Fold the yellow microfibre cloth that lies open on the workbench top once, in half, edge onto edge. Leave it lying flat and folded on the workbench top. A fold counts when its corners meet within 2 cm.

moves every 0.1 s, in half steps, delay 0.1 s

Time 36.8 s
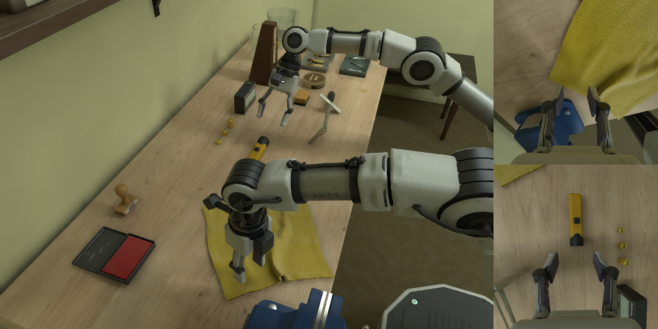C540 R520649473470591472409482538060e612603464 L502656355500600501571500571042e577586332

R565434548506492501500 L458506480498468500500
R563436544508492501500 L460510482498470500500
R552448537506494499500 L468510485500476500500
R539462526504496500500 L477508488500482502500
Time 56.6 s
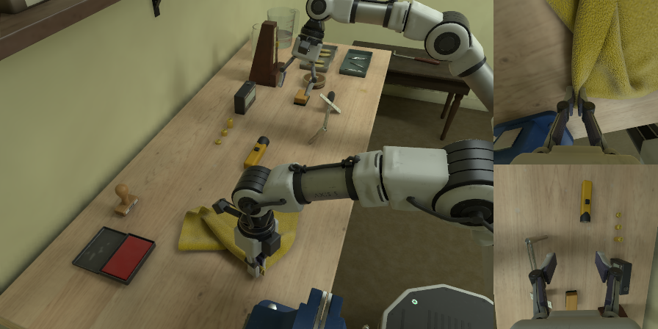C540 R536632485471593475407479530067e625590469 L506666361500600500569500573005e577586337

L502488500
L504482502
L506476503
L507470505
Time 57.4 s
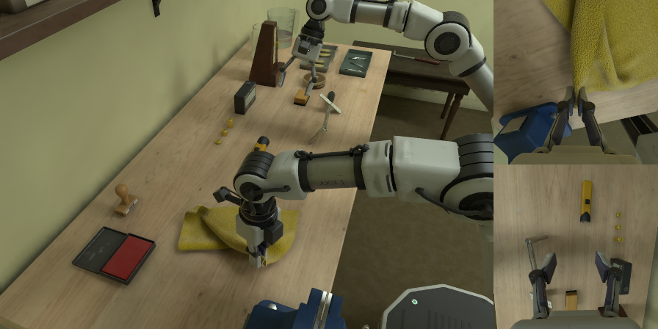C540 R536632485471593475407479530067e625590469 L507659362500600500569500573005e580584337

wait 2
L508482503500496502500
L515464509500494502500
L528450521500486500500
L537450533500478500500
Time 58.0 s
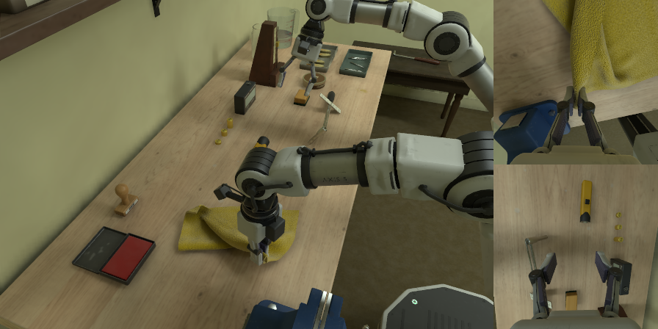C540 R536632485471593475407479530067e625590469 L508656363500600500567500574005e581582337

L542464540500470500500
L540478542500468500500
L536490543502468498500
L532498541502468498500
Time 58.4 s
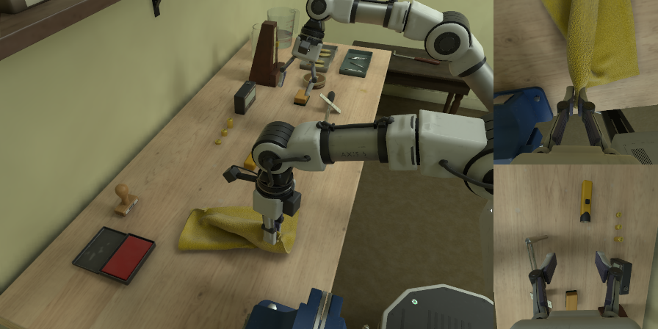C540 R536632485471593475407479530067e625590469 L515649370499600499553501585005e588578342

L530506539502466500500
L530512537500466500500
L530518537502468500500
L532524539504468498500
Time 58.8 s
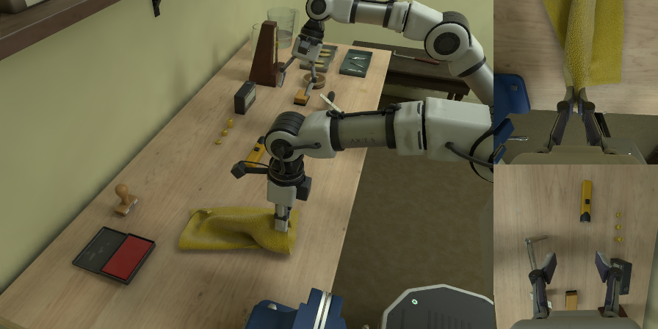C540 R536632485471593475407479530067e625590469 L520649377500600500536500593005e592577348

L530528537510472495500
L529530533513476493500
L523526526515482492500
L516520517514488495500
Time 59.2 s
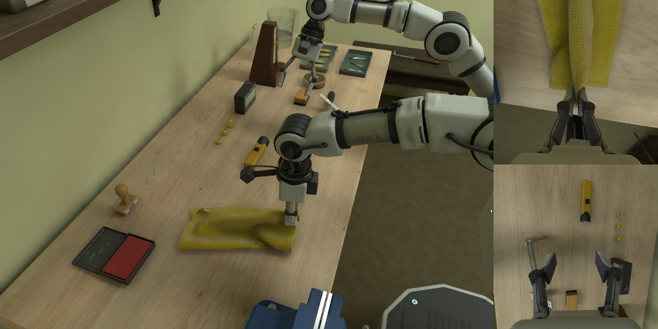C540 R536632485471593475407479530067e625590469 L526655385502600504515495599005e595577353

L509510507510494497500
hold
hold
hold
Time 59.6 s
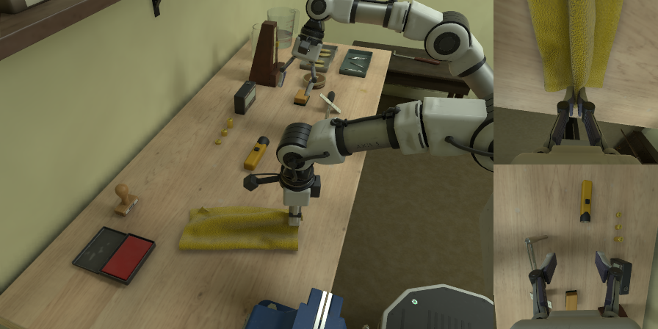C540 R536632485471593475407479530067e625590469 L528658387504599511509489599005e595577353

L505510510
L508520519500498500500
L510528523500494498500
L506526522
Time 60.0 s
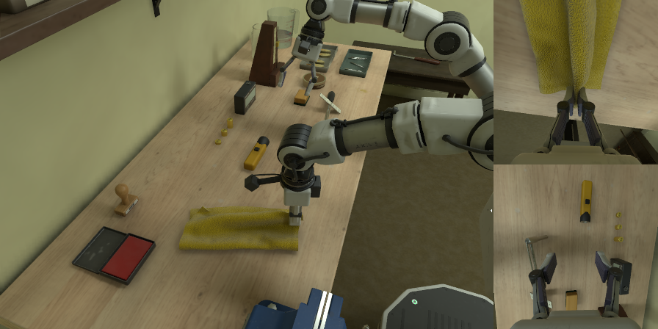C540 R536632485471593475407479530067e625590469 L529661390504599511508489599005e595577355

L503520514500496500500
L503510506500498500535
hold
L502500500
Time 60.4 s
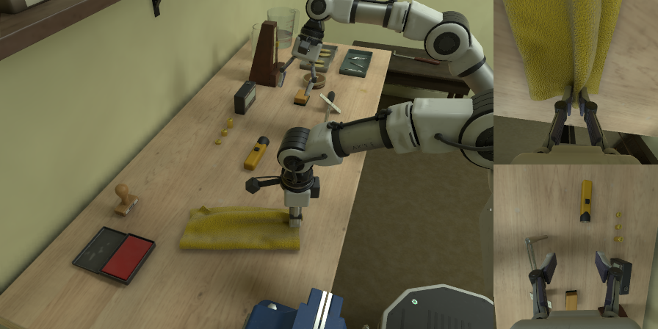C540 R536632485471593475407479530067e625590469 L529664392505599510506489599011e594579358

hold
hold
hold
L502498498502500502490
L502498498502500502490
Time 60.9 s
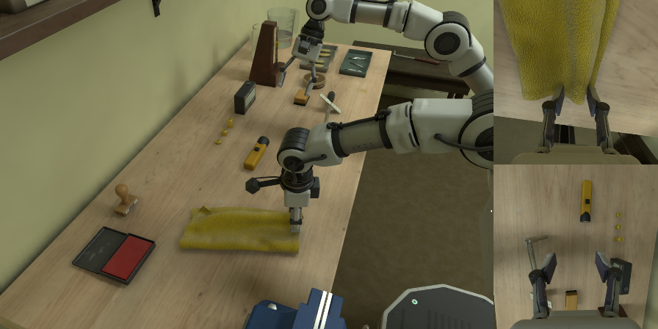C540 R536632485471593475407479530067e625590469 L529664393505599511506489599040e594579358

L502498498500500500490
L502498500500500500490
L502498500500500500490
L502498500500500500490
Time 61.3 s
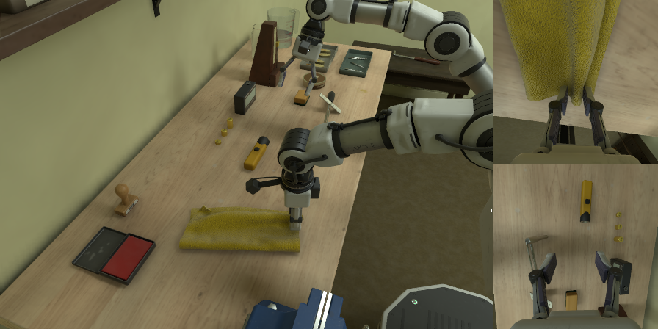C540 R536632485471593475407479530067e625590469 L529664392505599511506489599021e594579358

L502498498500500500490
L502498498500500500494
L502498498500500500495
L502498500
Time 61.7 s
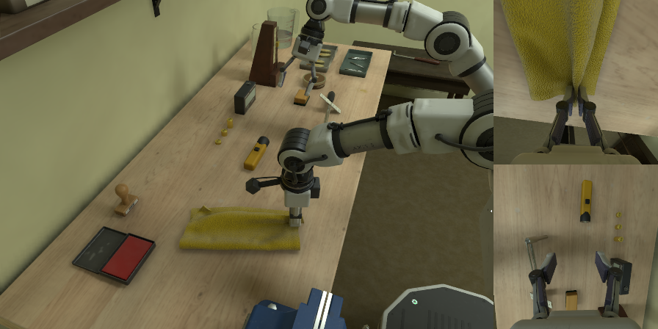C540 R536632485471593475407479530067e625590469 L529664392505599511506489599006e594579358

hold
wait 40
L500490498
L498480498
L496474500
